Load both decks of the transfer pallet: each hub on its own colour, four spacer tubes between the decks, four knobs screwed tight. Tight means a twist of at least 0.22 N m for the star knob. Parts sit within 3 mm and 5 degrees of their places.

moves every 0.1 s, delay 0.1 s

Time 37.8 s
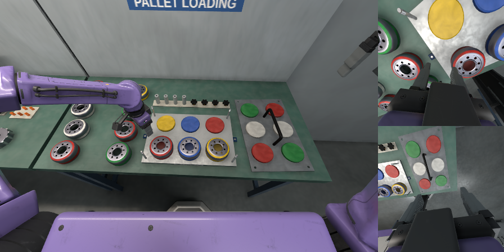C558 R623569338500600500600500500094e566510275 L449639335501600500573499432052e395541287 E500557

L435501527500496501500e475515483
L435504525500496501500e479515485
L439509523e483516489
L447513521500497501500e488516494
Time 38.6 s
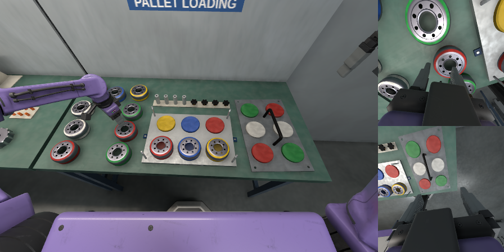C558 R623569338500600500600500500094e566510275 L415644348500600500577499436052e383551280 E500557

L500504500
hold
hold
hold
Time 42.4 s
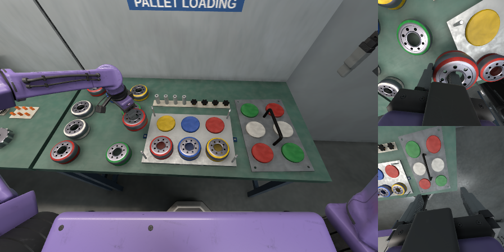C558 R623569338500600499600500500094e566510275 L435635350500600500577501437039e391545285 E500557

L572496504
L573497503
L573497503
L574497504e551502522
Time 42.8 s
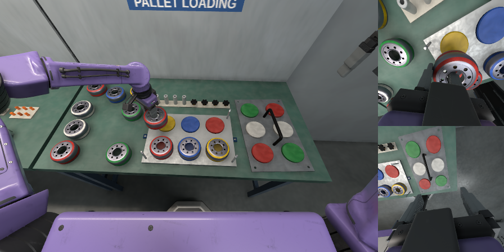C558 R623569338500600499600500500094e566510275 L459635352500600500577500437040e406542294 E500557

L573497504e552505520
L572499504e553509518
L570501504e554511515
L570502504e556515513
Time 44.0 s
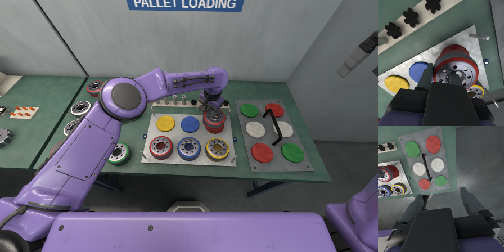C558 R622569338500600500600500500094e566510275 L524644357500600499577500437040e462562304 E500557

L504524501
L499519501
L498514501
L499511500
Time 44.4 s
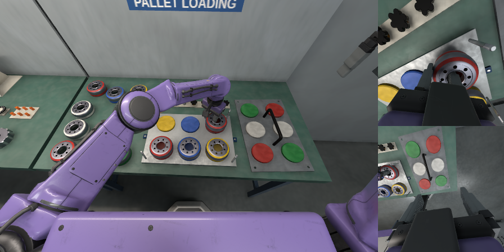C558 R623569338500600500600500500094e566510275 L526652357499600500577500436040e468570303 E500557

L500508501
hold
hold
hold
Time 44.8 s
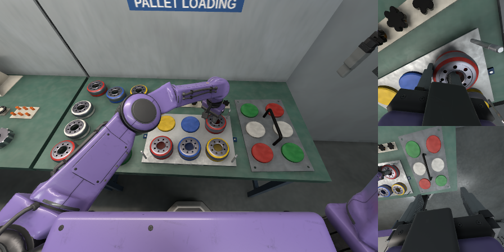C558 R623569339500600500600500500094e566510275 L526654358500600500577500436040e468572303 E500557

hold
L500504500500499499514
L500504500500499499513
hold
L500500501500500500500
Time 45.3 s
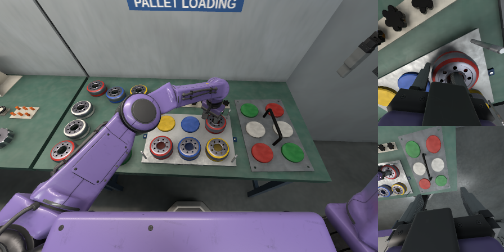C558 R622569339500600500600500500094e566510275 L526655357500600500578500437053e468572303 E500557

L499495501
L499485501
L497474501
L493465500
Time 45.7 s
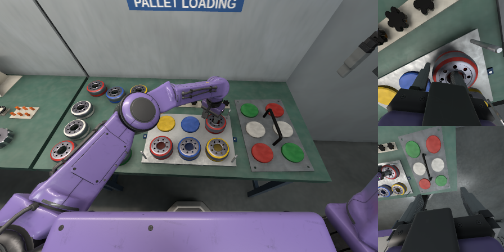C558 R622569338500600499600500500094e566510275 L526653357500600500578500437053e468571303 E500557

L482464501e475471507
L466466504
L451472506
L437478508
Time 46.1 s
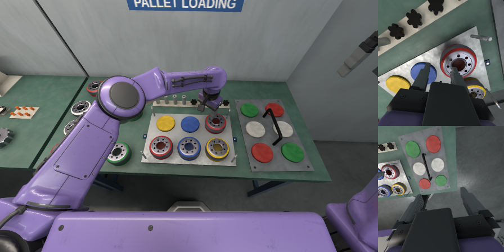C558 R622569339500600500600500500094e566510275 L519641358500600501578500437053e461561305 E500557

L430483509
L427487511e442480501
L427489511e444485498
L428489510e445488495
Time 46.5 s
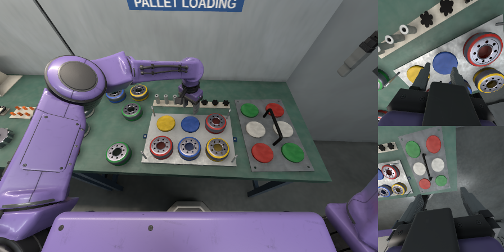C558 R623569339500600499600500500094e566510275 L498636361501600501577500437053e443551306 E500557

L429490508e448489492
L430490508e451491490
L430492508e454494488
L428493509e456497487
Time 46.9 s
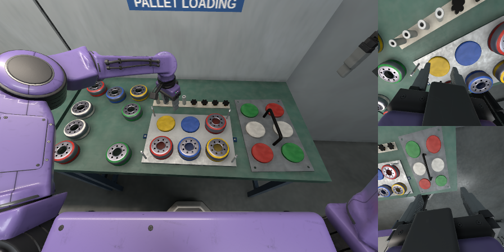C558 R623569338500600499600500500094e566510275 L475633364501600501577500437053e426548304 E500557

L428496510e458501486
L428498511e462504487
L431505511e467509489
L435514511e471514491
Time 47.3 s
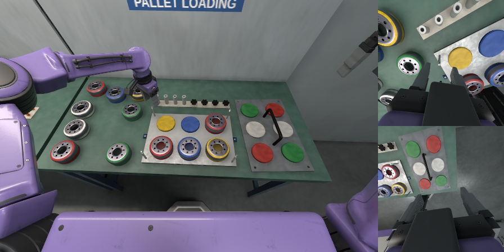C558 R623569339500600500600500500094e566510275 L452631368501600500577500437053e412547300 E500557

L444525509
L458534507
L473536504
L486531503
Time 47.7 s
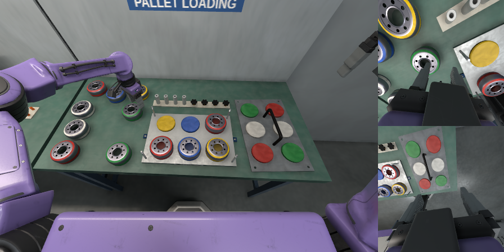C558 R623569339500600500600500500094e566510275 L435639371501600500577500437053e404553298 E500557

L494521502
L499511501
hold
hold
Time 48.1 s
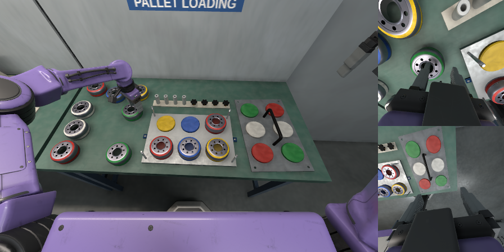C558 R622569338500600500600500500094e566510275 L432646371500600500577500437053e404557299 E500557

L500500500
hold
hold
L500500500
hold
L500501500
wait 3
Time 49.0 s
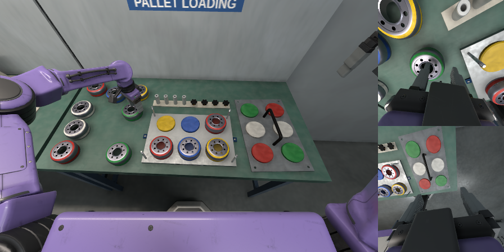C558 R623569339500600500600500500094e566510275 L432646371500600500578500437053e404557299 E500557

B501500500
B509500500
B524500500
L500501503 B539500502
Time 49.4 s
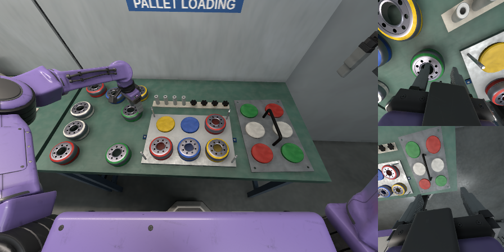C557 R623568339500600500600500500094e566510276 L432646372500600501577500437053e404557299 E500557

B550500505
B554501505
B552501504
B542501502
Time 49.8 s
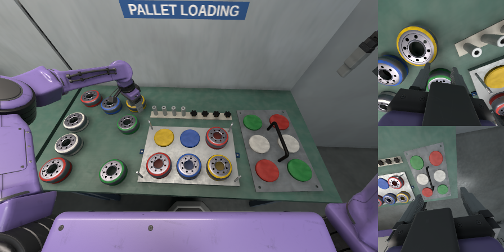C558 R622569338500600499600500500094e566510271 L432647371500600500578500437053e404557295 E500557

B527501500
hold
hold
hold
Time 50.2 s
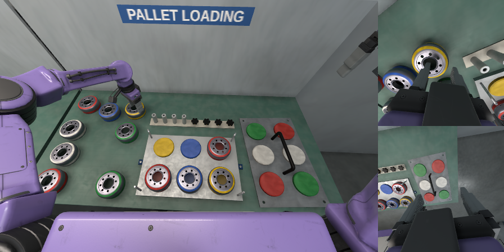C558 R622569338500600499600500500094e566510274 L432647371500600500578500437053e404557298 E500557

hold
hold
hold
hold
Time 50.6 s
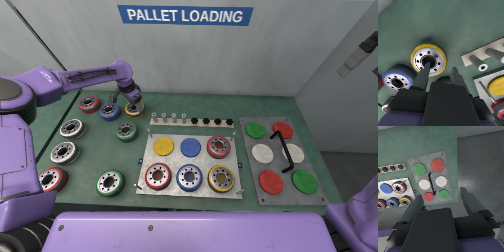C558 R623569338500600499600500500094e566510275 L432647371500600500578500437053e404557299 E500557

hold
L500505500 B500500500
L500512503
L500520505
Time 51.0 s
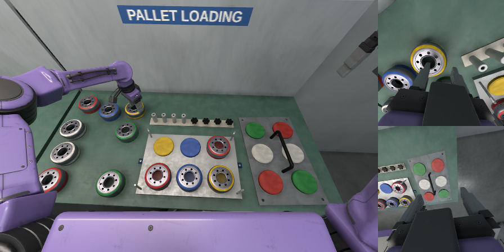C558 R623569339500600500600500500094e566510275 L432647372500600500578500437053e404557300 E500557

L500523504
L500523502
L500521500
L499516500
